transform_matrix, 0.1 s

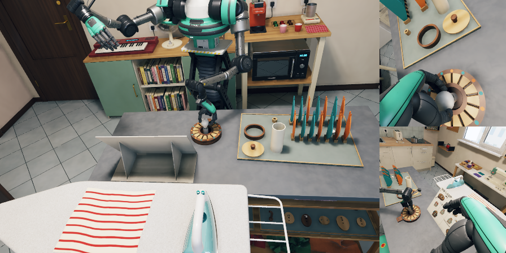R 533 -213 1339, -34 26 -90, 59 81 1, 96, tips 15 -12 123, 21 106 124, 4 106 125, -13 107 122, -28 104 102. L 447 181 878, 18 -33 -93, 43 -82 38, 37, tips 15 -23 124, 24 -74 125, 6 -77 125, -10 -40 64, -21 -39 57. Base. Camera 1414 710 1764, -65 -42 -63, -45 88 -13
right matrix: -0.732 0.590 -0.340 0.533 0.531 0.807 0.258 -0.213 0.427 0.009 -0.904 1.339; gripper: 0.096; thumb: 0.015 -0.012 0.123; index: 0.021 0.106 0.124; middle: 0.004 0.106 0.125; ring: -0.013 0.107 0.122; little: -0.028 0.104 0.102
left matrix: 0.886 0.426 0.182 0.447 0.463 -0.823 -0.330 0.181 0.009 0.376 -0.926 0.878; gripper: 0.037; thumb: 0.015 -0.023 0.124; index: 0.024 -0.074 0.125; middle: 0.006 -0.077 0.125; ring: -0.010 -0.040 0.064; little: -0.021 -0.039 0.057
base: 0.000 0.000 0.000

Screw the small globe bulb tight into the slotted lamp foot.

right matrix: -0.732 0.590 -0.339 0.533 0.531 0.807 0.258 -0.213 0.426 0.009 -0.904 1.339
left matrix: 0.963 0.246 0.109 0.448 0.269 -0.893 -0.360 0.181 0.009 0.376 -0.926 0.877; gripper: 0.022; thumb: 0.015 -0.031 0.122; index: 0.024 -0.070 0.125; middle: 0.007 -0.074 0.124; ring: -0.010 -0.040 0.061; little: -0.020 -0.040 0.055
